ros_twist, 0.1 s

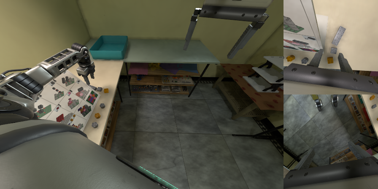R 444 -24 1219, 0 0 -100, 0 100 0, 110. L 410 567 908, -5 16 -99, 97 26 -1, 50. Base. Head 25 50. Camera 110 33 1345, 58 27 -77, 42 -91 0

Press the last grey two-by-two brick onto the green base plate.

right_twist: {linear: {x: 0.000, y: 0.000, z: 0.000}, angular: {x: 0.00, y: 0.00, z: 0.00}}
right_gripper: {position: 0.110}
left_twist: {linear: {x: 0.062, y: -0.021, z: -0.150}, angular: {x: 0.04, y: 0.00, z: 0.07}}
left_gripper: {position: 0.050}
cmd_vel: {linear: {x: 0.000, y: 0.000}, angular: {z: 0.00}}
head: {pan: 0.00, tilt: 0.00}
